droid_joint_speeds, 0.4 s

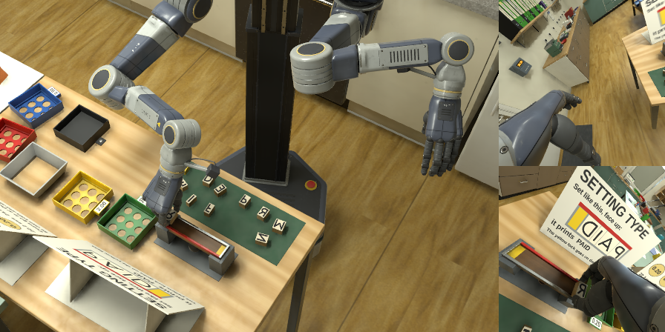R joints 36 62 -75 90 32 -93 67, 555 -182 102, -12 4 -99, 90 -42 -12, 14, tips 15 28 124, 16 67 125, 6 45 62, -10 43 56, -22 42 51. L joints -14 105 74 107 -71 -102 -89, 423 398 299, 0 0 -100, -100 0 0, 96, tips 15 12 123, 21 -106 124, 4 -106 125, -13 -107 122, -28 -104 102. Torso joints 630. Base. Camera 1327 100 1408, -59 -7 -81, -13 99 1

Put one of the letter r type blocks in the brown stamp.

[0.07, -0.04, -0.10, 0.09, -0.14, 0.07, 0.07, 1.00, 0.000, 0.000, 0.000, 0.000, 0.000, 0.000, 0.000, 0.000, 0.000, 0.000, 0.000, 0.000, 0.000, 0.000, 0.000, 0.00, 0.00, 0.00, 0.00, 0.00, 0.00, 0.00, 0.00, 0.000, 0.000, 0.000, 0.000, 0.000, 0.000, 0.000, 0.000, 0.000, 0.000, 0.000, 0.000, 0.000, 0.000, 0.000, -0.002, 0.000, 0.000, 0.000]
